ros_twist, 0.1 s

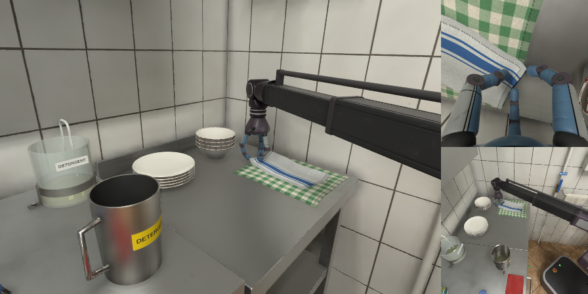R 982 282 878, -5 -3 -100, 85 52 -6, 40, tips 0 -19 146, 28 16 146, -28 16 146. Camera 60 466 1254, 94 -5 -35, -4 -100 2

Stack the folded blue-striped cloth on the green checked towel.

twist: {linear: {x: 0.019, y: 0.010, z: -0.001}, angular: {x: 0.03, y: -0.08, z: 0.00}}
gripper: {position: 0.041}
thumb: {thumb_x: 0.000, thumb_y: 0.000, thumb_z: 0.000}
index: {index_x: 0.000, index_y: 0.000, index_z: 0.000}
middle: {middle_x: 0.000, middle_y: 0.000, middle_z: 0.000}
